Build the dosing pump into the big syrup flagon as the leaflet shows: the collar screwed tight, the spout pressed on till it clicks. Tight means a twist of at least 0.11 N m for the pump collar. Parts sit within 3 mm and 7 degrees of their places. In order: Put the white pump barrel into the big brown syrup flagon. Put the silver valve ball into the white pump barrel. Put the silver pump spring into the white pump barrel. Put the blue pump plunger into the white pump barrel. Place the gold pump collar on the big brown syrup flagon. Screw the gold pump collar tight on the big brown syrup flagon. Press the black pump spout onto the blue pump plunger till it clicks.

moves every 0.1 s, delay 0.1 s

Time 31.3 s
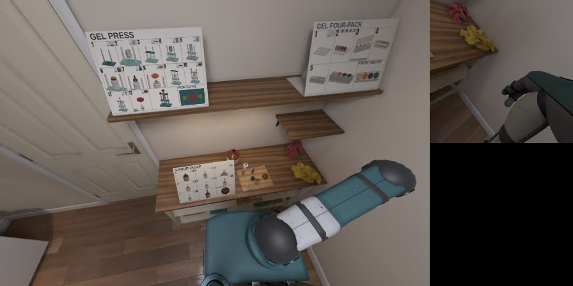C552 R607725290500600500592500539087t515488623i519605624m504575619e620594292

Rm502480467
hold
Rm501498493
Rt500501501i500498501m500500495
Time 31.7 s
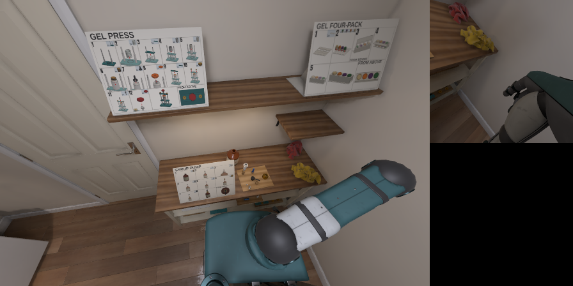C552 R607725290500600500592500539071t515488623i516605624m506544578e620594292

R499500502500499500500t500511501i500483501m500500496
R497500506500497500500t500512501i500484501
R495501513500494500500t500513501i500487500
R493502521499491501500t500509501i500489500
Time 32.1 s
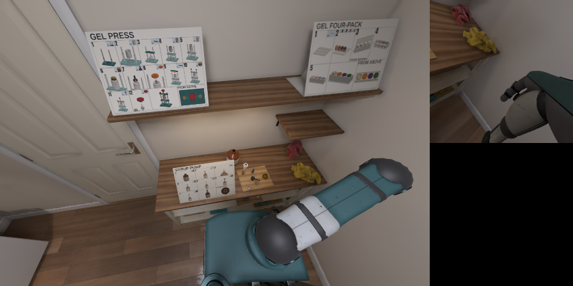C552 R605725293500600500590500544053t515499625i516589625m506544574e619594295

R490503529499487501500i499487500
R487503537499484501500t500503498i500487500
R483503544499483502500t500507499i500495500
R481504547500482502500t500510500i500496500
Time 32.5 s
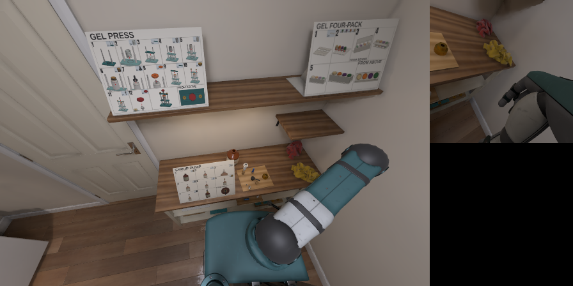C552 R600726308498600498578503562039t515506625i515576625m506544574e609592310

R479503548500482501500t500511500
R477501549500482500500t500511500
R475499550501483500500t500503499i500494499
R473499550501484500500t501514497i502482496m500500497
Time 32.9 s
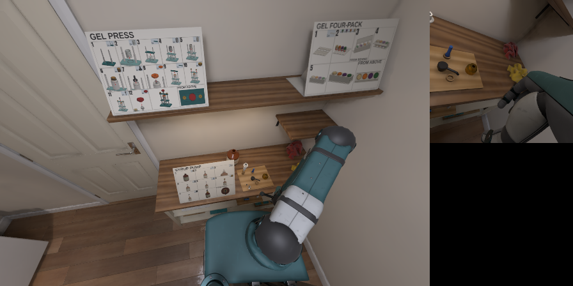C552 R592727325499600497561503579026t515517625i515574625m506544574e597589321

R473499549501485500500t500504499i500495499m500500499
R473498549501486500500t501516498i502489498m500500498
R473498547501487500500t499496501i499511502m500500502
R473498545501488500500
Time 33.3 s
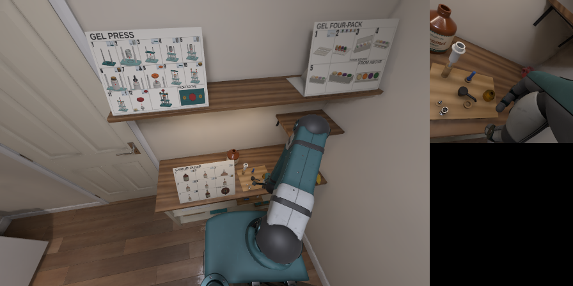C552 R580727349499600498540502592009t516528623i517563624m506544572e577586332

R473498545501489500500
R474499547501489500500t500496501
R474501548501490500500
R475503548501491500500
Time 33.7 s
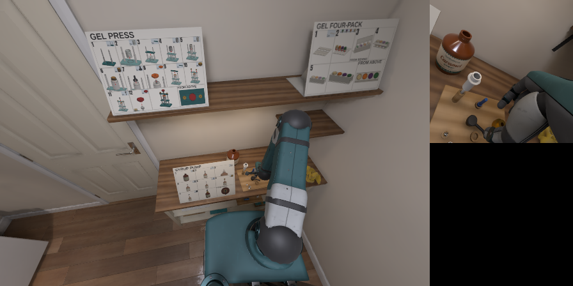C552 R571726366500600498526501597023t515520624i515573625m506544574e568585335

R477503544501493500500
R479503537501494500500
R484504526501496500500
R491506514
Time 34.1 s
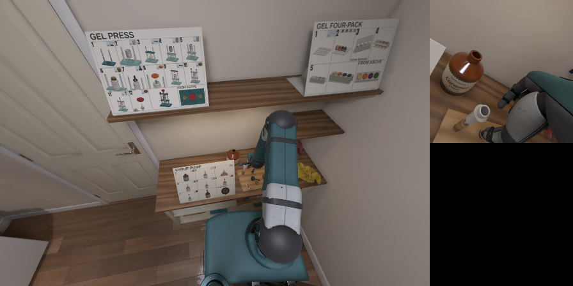C552 R562728383500600499516501599023t515520625i515573625m506544574e559588338

R495505505
R498502501
R500500501501500500500
R500500500
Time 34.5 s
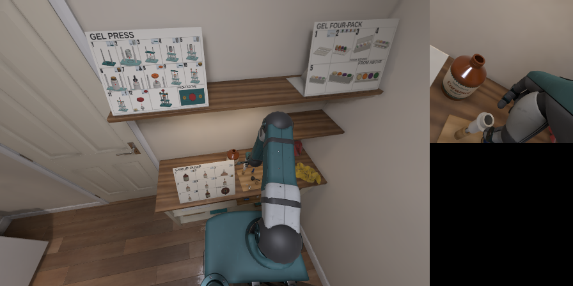C552 R560730386500600500515500599023t515520625i515573625m506544574e557590339

R500500500500500500500
R501502500
R501505501
R502508503
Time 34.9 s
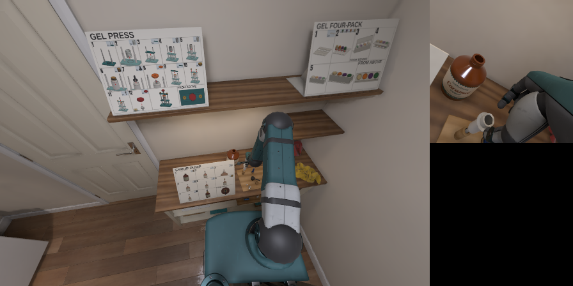C552 R560730386500600500515500599023t515520625i515573625m506544574e557591339

R502511504
R502513503
R501512501
R501510499
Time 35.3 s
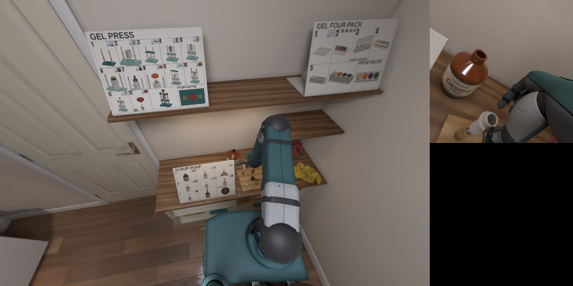C552 R561736387500600500515500599023t515520625i515573625m506544574e557596341

R501507499
R500505499
R500502500
hold
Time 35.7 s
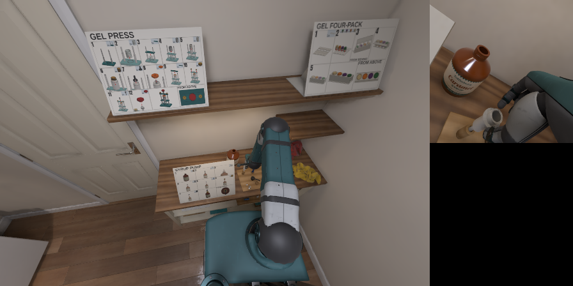C552 R561738387500600500515500599023t515520625i515573625m506544574e558599342

hold
Rt500507500i500496500
hold
hold
Rt500505500i500496500
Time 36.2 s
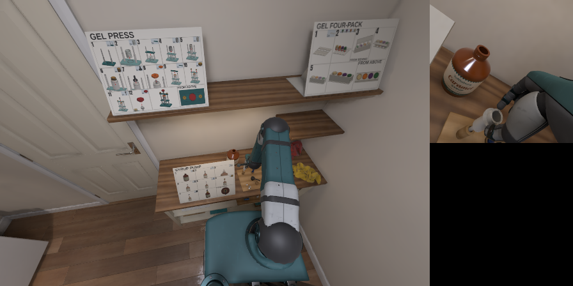C552 R561738387500600500515500599015t515526625i516570625m506544574e558599342

Rt500505500i500496500
hold
Rt500504500i500496500
Rt500505500i500496500
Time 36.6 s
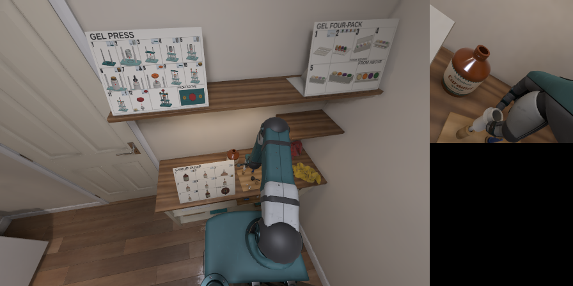C552 R561738387500600500515500599009t515530625i516566625m506544574e558599342

Rt500503499i500497499
Rt501508497i501493498m500500497
Rt501512495i502488496
Rm500500497
Ri501488497m500500497
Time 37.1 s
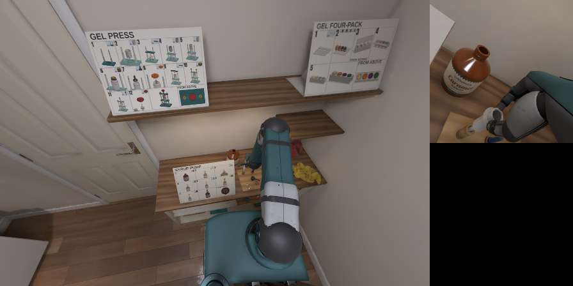C552 R561738387500600500515500599007t516532624i516566625m506544572e558599342

Rt501512497m500500497
Rm500500497
Rm500500497
hold
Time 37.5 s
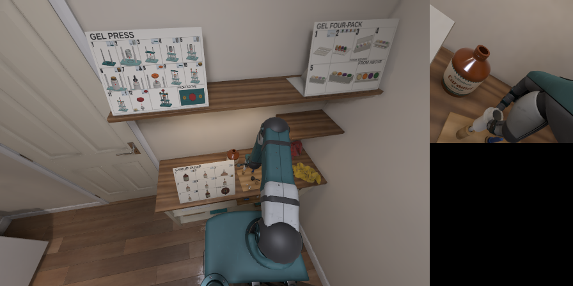C552 R561738387500600500515500599007t516532624i515565625m507544569e558599342

R500499500m500500497
R500494500
R500488500m500500497
R500480500
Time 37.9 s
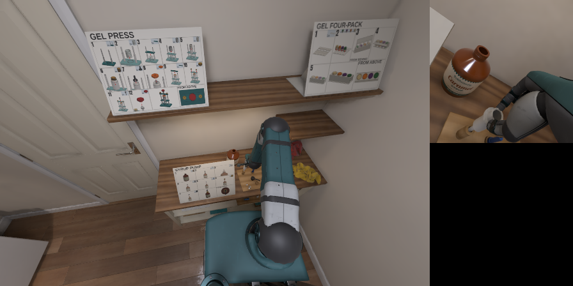C552 R561736387500600500515500599007t516532624i515565625m507544565e558596341

R500474500500500500500
R501469500t500511497m500501499
R501467501
R499467504
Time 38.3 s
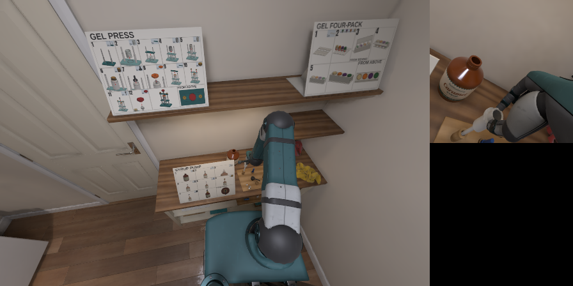C552 R561724387500600500515500599007t515532624i515565625m507544563e557584337

R495469509500499500500
R487471519500497500500
R481472528500495500500
R477472536499494500500
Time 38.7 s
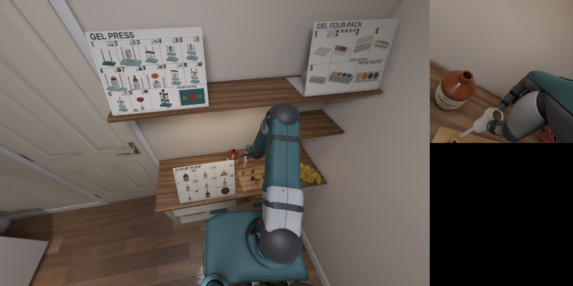C552 R557711393500600501512499599008t515532624i515565625m507545563e553575333

R476473540500494500500
R474475540500495500500
R475477538500495501500
R478481532500496500500
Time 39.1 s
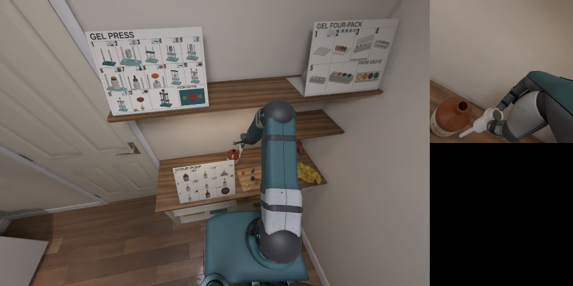C552 R547700410500600500504500600008t515532624i515565625m507545563e547574332

R482486525501497500500
R489493517
R494499509500499500500
R497501504
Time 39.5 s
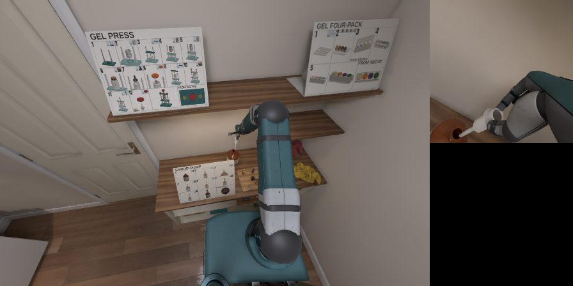C552 R541695419500600500500500600008t515532624i515565625m507545563e545576334

hold
hold
R500501499
R500504498501500500500
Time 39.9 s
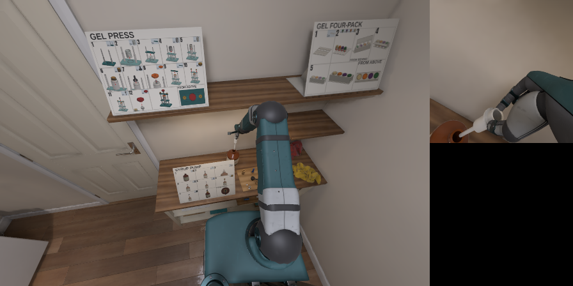C552 R540695420500600500499500600008t515532624i515565625m507545563e545576334

R500508498
R500511498
R499515498
R499522499501500500500
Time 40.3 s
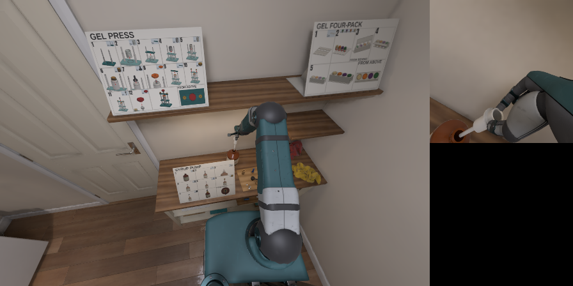C552 R540699419500600501499499600008t515532624i515565625m507545563e545579335

R500528500502501500500
R502533500
R503534500
R501529500
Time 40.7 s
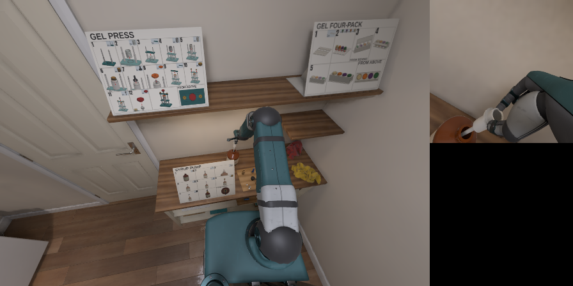C552 R540710419500600502500498600008t515532624i515565625m507545563e545586338

R500523499500500500500
R499519500
R498520501
R499525501
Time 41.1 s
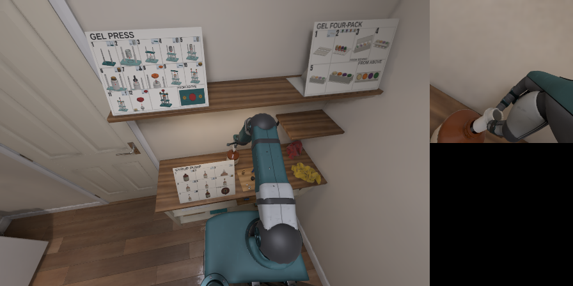C552 R540722419500600502500498600008t515532624i515565625m507545563e545597342

R500528500
R501524499
R500515499
R500507499
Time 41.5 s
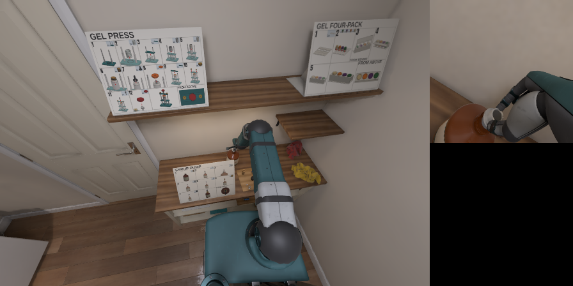C552 R540733419500600502500498600008t515532624i515565625m507545563e545606344

hold
hold
hold
Rt501510497i502491497
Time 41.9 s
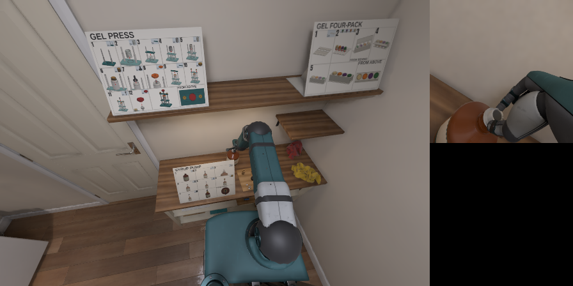C552 R540734419500600502500498600008t515532624i515565625m507545563e545606344

Rt500499501i500503502m500500501
Rt500482503i499522503m500501503
Rt499466501i499532500m500500507
Rt501460498i500529498m500499509
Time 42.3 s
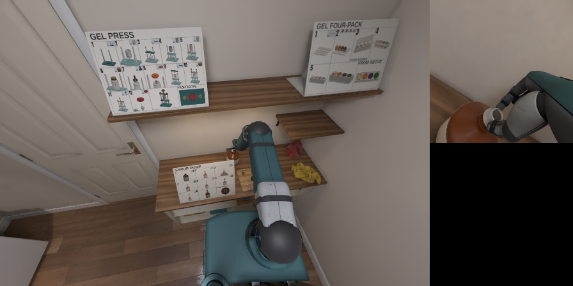C552 R540734419500600502500498600022t515524626i515577628m507545565e544606344

Ri501522495m500500506
Rt501484497i501512497m500499505
hold
hold
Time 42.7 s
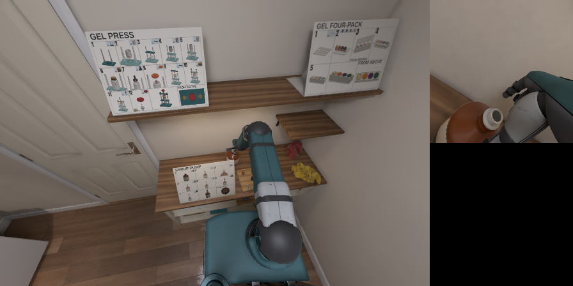C552 R540734419500600502500498600068t515490624i515603624m507544572e544606344

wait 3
R500499500t500502501i500498501
R499495500t500515501i500483499
R499489500t500511501
R499481500t500512501i500486496
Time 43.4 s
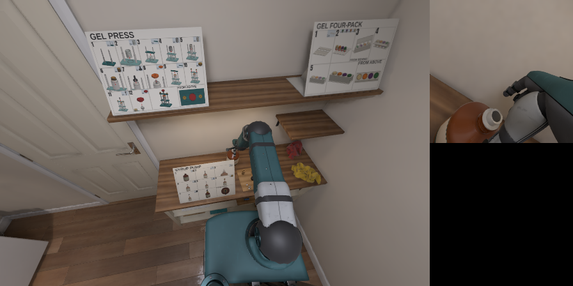C552 R540732419500600502500498600061t515494624i515595625m507543574e544604343

R499476499t500506499i501487483
R501479494t500503498i501488485
R504489489500501500500t500505494i501490488
R508502481500502500500t500510487i501491496
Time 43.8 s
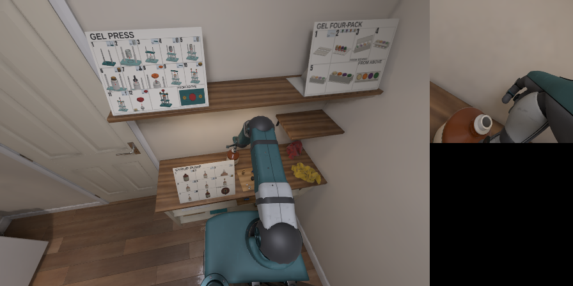C552 R540724417500600502500498600042t515503624i516577609m507543574e545596342

R512514473499502500500t500511483i500494499
R515523465499503500500t500511486i500495500
R517527460499504500500t501510492i501495500
R518530460500504500500t501510497
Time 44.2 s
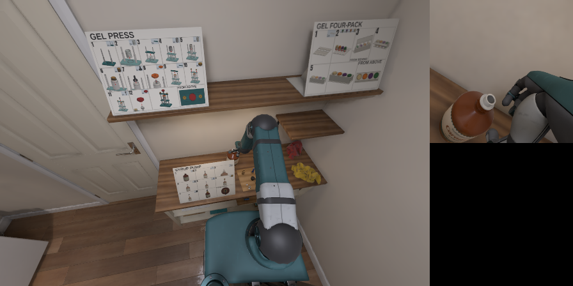C552 R546731405499600502504498600025t516517608i517570607m507543574e548597342

R518532462500504500500t500503500i500499500
R517532462499504500500t500501500i500498499m500500499
R517531461499504500500t501500500i500499500m499500500
R518530461500505500500t501504500
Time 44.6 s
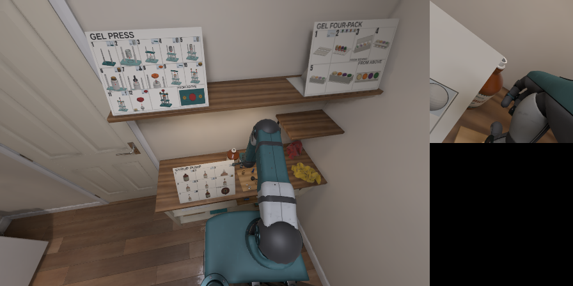C552 R553744388499600501510499599017t516522606i517567607m507543574e554606343

R519530461500505500500
R518531461499506500500t500502500
R516530462499506500500t500502499i500497499m500500499
R515526468500505500500t500502500i500500501m501500500
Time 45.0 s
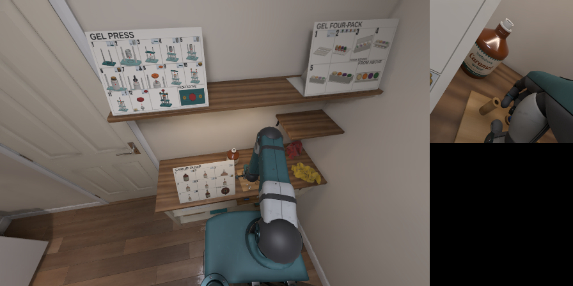C552 R560757371499600501518500598013t517526606i518566607m506543574e560618343

R514521476500504499500t500502499i500498499
R509516485t500501501i500501501m500500501
R505512493500501500500
R503506498500501500500
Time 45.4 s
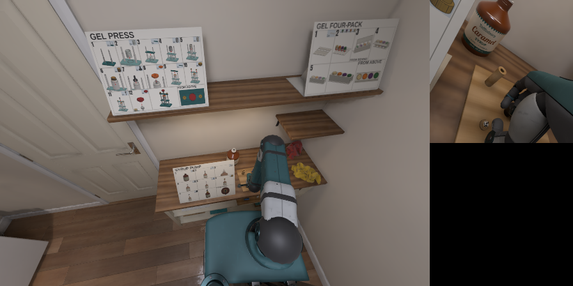C552 R565766362500600500523500597011t517528606i518565607m506543574e564626342

hold
hold
R500500500
R500501500
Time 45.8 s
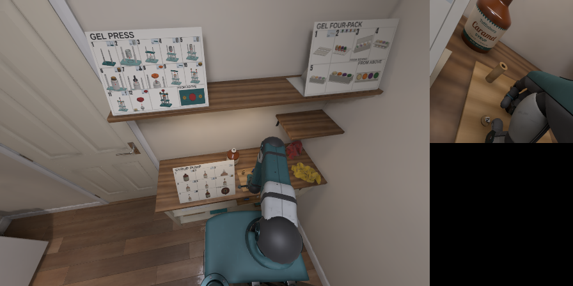C552 R565767362500600501524500597011t517528607i518566608m506543574e565626342

R500504500
R501508501
R502512503
R502515503
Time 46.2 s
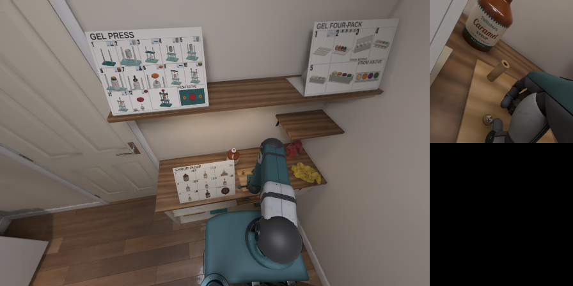C552 R566770362500600500524500597011t517528607i518566608m506543574e565630342

R501514502
R501512501
R501510500
R501509499
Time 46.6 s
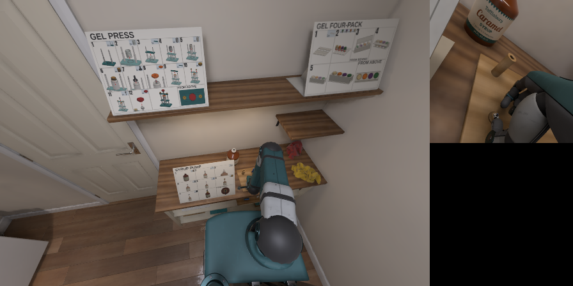C552 R566776363500600500524500597011t517528607i518566608m506543574e565635341

hold
R500501500
R500500500
hold
Rt500505500i500495500
hold
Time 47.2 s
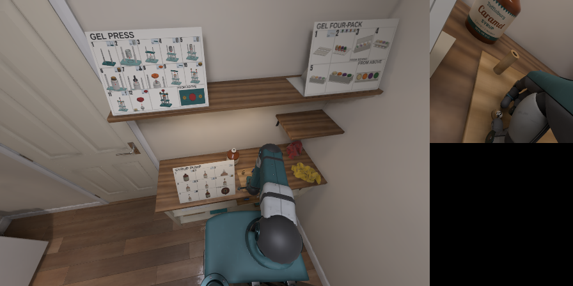C552 R566777363500600500524500597011t517528607i518566608m506543574e565636340

Ri500495500
Ri501494499
Rt501501499
Rt501502500i501495500
